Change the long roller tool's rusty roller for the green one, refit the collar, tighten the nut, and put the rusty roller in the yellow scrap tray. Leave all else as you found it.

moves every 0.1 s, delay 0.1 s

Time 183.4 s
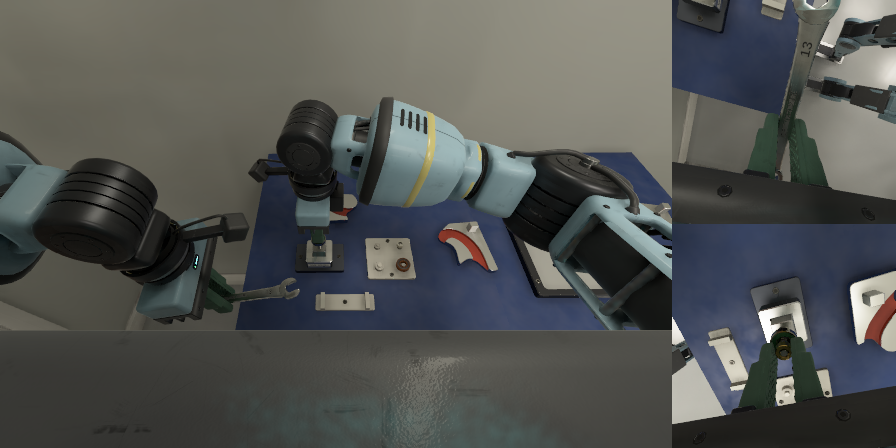C554 R492616328500600500500500600015e566568308 L461605291521598502508500400012e373543280 E500554

R500503500
R500503500
R500502500
R500502500
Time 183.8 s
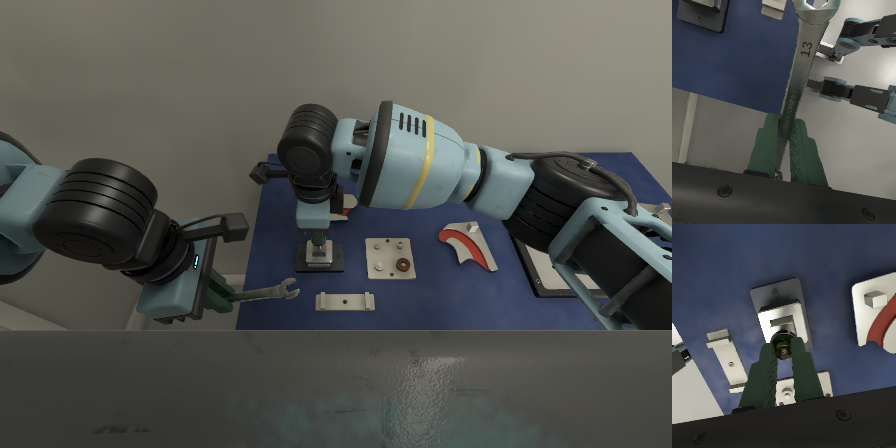C554 R492617328500600500500500600015e566568308 L461605291521598502508500400012e373543280 E500554

hold
R500501500
R500501500
hold
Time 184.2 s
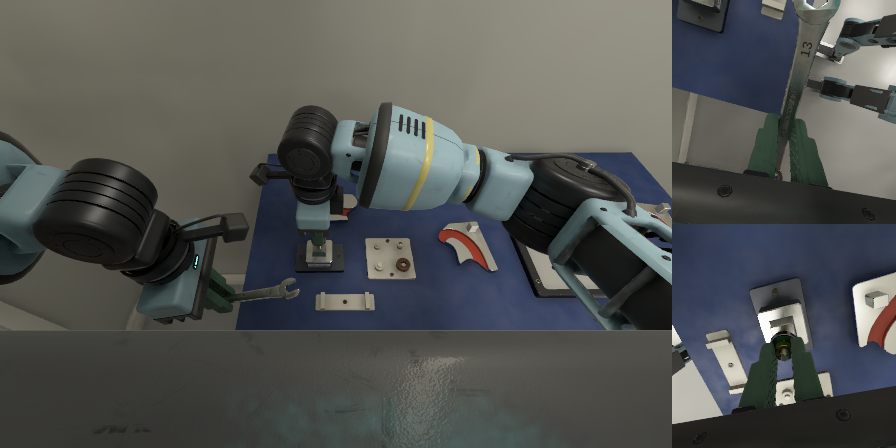C554 R491618328500600500500500600015e566568308 L461605291521598502508500400012e373543280 E500554

R500501500
R500502500
hold
R500500500
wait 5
R500500500500500500514
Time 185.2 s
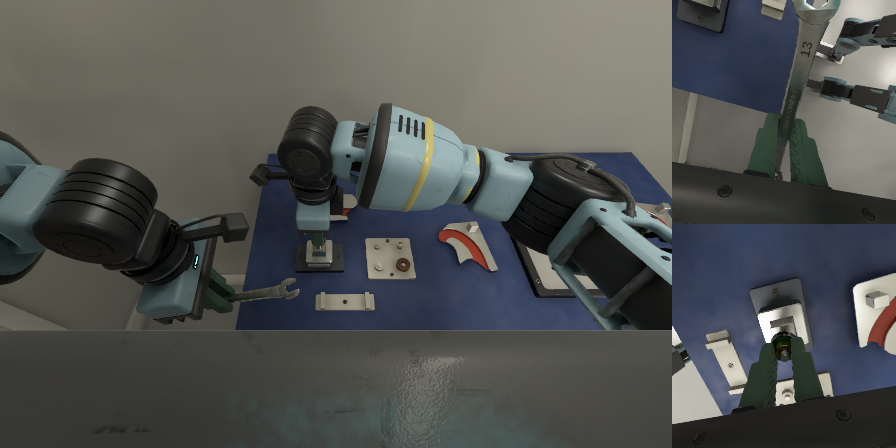C554 R491618328500600500500500600015e566569308 L461605291521598502508500400012e373543280 E500554

R500500500500500500508
hold
hold
hold
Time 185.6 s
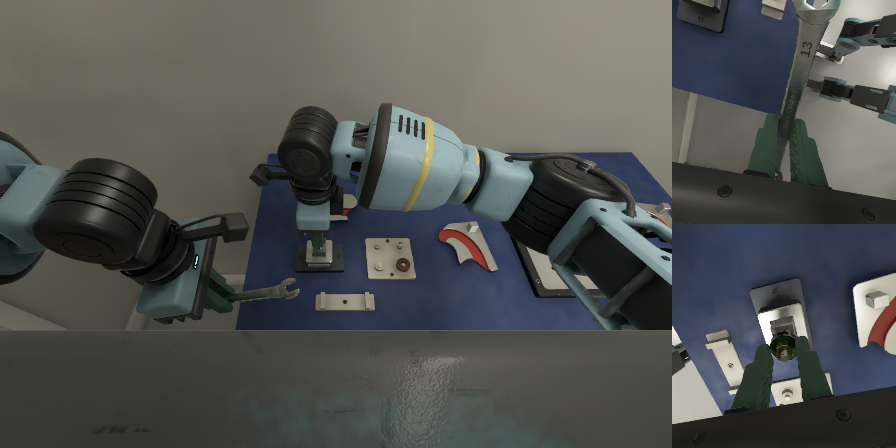C554 R491618328500600500500500600023e566569308 L461605291521598502508500400012e373543280 E500554

hold
R501494501
R502488501
R505485501
R508485500
